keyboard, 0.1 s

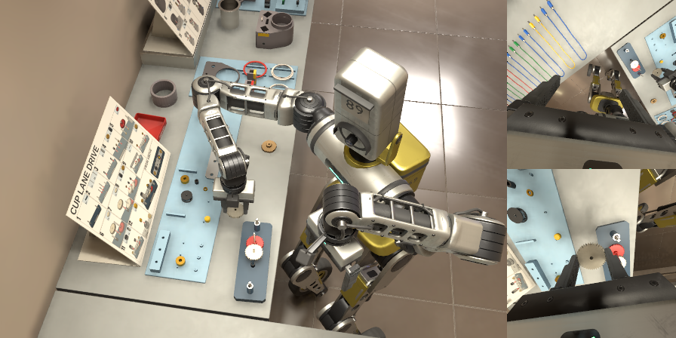R -64 1350 838, 0 100 0, 100 0 -9, 47. L 142 1008 501, 0 100 0, -52 0 85, 110. Base. Camera 1482, -1 81 59, 100 1 0

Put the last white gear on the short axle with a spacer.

R> d8 s22 x10
